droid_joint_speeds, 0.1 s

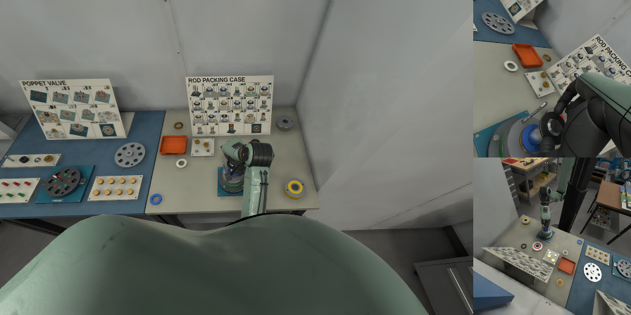R joints -29 1 125 21 -93 -31, 424 287 163, 4 0 -100, 40 92 2, 28, tips 22 24 130, 22 88 131, 8 54 76, -14 51 67. Torso joints 764. Base. Head 34 58. Camera 87 39 880, 44 30 -85, 56 -83 0

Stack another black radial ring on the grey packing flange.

[0.02, -0.05, -0.04, 0.07, 0.07, 0.07, 0.89, 0.000, 0.000, 0.000, 0.000, 0.000, 0.000, 0.000, 0.000, 0.000, 0.000, 0.000, 0.000, 0.000, 0.000, 0.000, 0.00, 0.00, 0.00]
